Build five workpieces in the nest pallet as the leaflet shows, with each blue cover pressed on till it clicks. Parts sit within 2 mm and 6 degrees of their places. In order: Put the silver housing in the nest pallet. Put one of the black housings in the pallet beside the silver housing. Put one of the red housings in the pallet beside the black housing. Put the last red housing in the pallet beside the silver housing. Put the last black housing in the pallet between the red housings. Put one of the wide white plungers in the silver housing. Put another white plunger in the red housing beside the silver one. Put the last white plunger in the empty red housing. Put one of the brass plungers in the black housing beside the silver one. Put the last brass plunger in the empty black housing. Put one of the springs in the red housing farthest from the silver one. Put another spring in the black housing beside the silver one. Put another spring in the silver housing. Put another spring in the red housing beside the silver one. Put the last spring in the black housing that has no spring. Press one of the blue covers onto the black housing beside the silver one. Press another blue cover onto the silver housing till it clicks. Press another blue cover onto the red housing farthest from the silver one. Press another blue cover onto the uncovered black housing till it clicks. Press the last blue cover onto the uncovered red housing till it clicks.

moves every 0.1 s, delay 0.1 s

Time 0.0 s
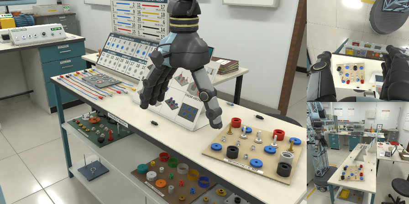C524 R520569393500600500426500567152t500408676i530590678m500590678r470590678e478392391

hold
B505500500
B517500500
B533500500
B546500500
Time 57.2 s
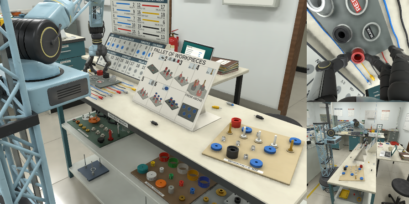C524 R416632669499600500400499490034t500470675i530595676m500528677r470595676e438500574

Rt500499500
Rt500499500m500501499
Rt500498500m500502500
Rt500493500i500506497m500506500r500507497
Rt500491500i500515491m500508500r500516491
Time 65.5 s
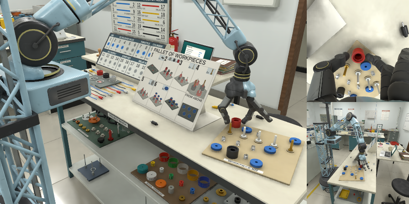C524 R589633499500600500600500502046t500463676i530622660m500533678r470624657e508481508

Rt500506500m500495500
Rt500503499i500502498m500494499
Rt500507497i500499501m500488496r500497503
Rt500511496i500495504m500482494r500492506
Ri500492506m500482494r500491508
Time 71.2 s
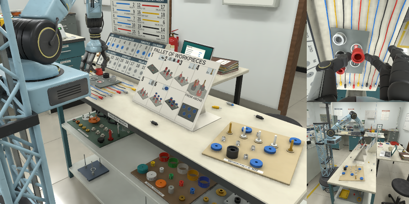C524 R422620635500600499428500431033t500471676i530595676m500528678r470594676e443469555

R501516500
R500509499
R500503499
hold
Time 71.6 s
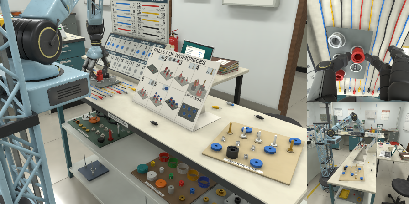C524 R422627636500600500427500432033t500471676i530595676m500528678r470594676e443474559

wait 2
R500500500
hold
R500501501
R499502501
R499503501
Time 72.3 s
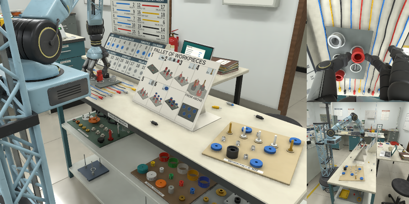C524 R422628636500600500427500432033t500471676i530595676m500528678r470594676e443474559

R500504502
R501504502
R501505501
R500504500
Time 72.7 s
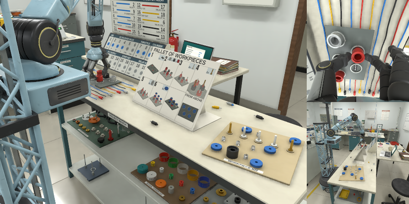C524 R422629637500600500427500432033t500471676i530595676m500528678r470594676e443476560

R500504499
R500504500
R500504500
R500504500
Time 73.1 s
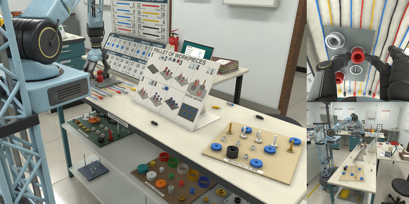C524 R422631637500600500427500432033t500470676i530595676m500527678r470594676e443477561

hold
R500504500
R500500501
hold
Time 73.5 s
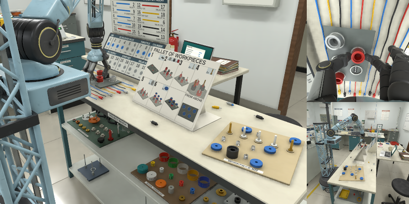C524 R422631636500600500427500432033t500471675i530595676m500527677r470594676e443477561

hold
R500501500
hold
hold
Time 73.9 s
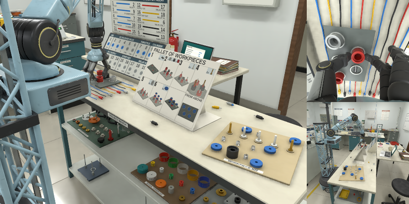C524 R422631636500600500427500432033t500471675i530595676m500527677r470594676e443477561

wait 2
R500501499
hold
R499502499
R499503500
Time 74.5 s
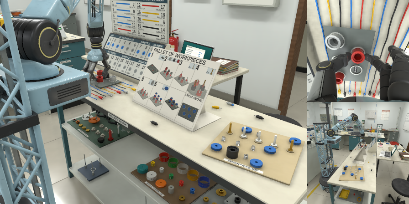C524 R422631636500600500427500432033t500470676i530595676m500527677r470594676e443477561

hold
R500503500
R499500500
hold
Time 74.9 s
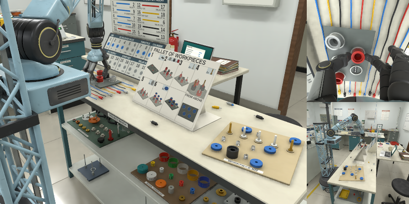C524 R422631636500600500427500432033t500470676i530595676m500527677r470594676e443477561

hold
hold
hold
hold
R500501499
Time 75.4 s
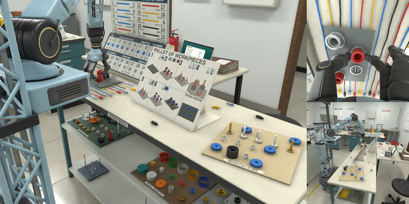C524 R422631636500600500427500432033t500470676i530595676m500527677r470594676e443477561

R501501499
hold
hold
hold
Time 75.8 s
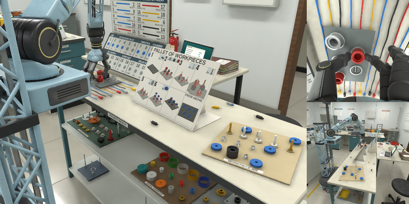C524 R422631636500600500427500432033t500470676i530595676m500527677r470594676e443477561

R500499500498500499500
R499499500497500497500
R499499501497500497500
R498499501497500497500
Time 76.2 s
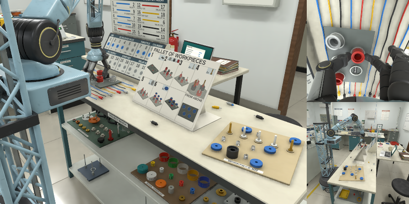C524 R422631636502600498427500432033t500470676i530595676m500527678r470594676e442477561

R499499501496500496500
R499499501496500496500
hold
hold
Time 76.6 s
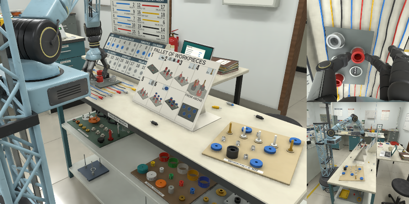C524 R422631637507599493427500432033t500470676i530595676m500527678r470594676e438479563

hold
hold
R500500500501500501500
R500499500503500502500
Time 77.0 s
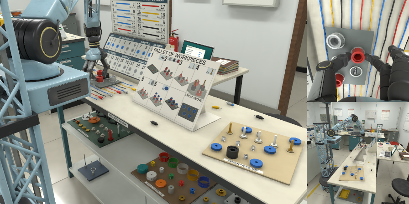C524 R422631637507599493427500432033t500470676i530595676m500527678r470594676e437479564

R500499500504500503500
R499499499503500503500
R500499499502500502500
hold
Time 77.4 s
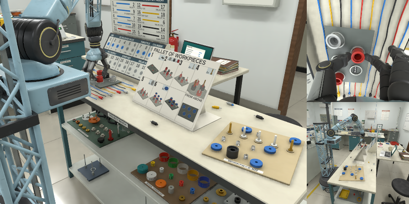C524 R422631637503600497427500432033t500470676i530595676m500527677r470594676e440477562

R500500500500500501500
R500500500
hold
hold
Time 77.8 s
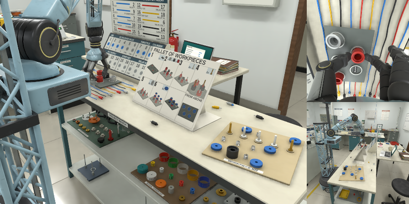C524 R422631637502600497427500432033t500470676i530595676m500527678r470594676e441477562

hold
R501501500
hold
R501500499
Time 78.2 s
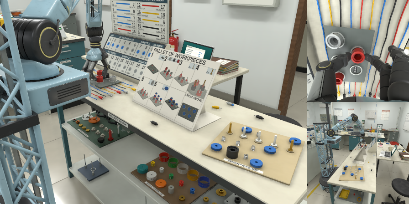C524 R422631637502600497427500432033t500470676i530595676m500527677r470594676e441477562

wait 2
R500500500
hold
R500501500
hold
R500502500
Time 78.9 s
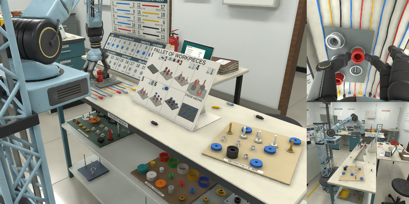C524 R422631636502600497427500432033t500470676i530595676m500527678r470594676e441478562

R501502500
R501502500
R501502500
hold
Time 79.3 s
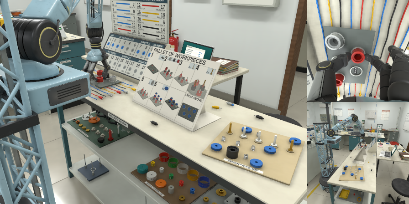C524 R422632637502600497427500432033t500470676i530595676m500527677r470594676e441478562

R500501500
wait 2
Rt500506499m500491498
Rt500501500m500499500
Rt500499500m500501500
hold
Rt500499500m500501500
Rt500498500i500502499r500502499
Rt500495500i500504498m500504500r500504498
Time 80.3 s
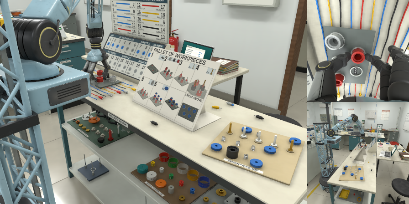C524 R422632637502600497427500432037t500469676i530595676m500530678r470594676e441478562

Rt500490500i500515492m500509500r500516491
Rt500492500i500517490m500508500r500520489
Rt500495500i500516490m500505500r500517490
Ri500515489m500501500r500515490
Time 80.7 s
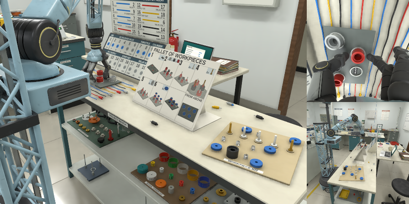C524 R422632637502600497427500432051t500462676i530606670m500536678r470607669e441478562

Ri500511492r500511492
Ri500509493
Ri500505496r500504497
Ri500503497
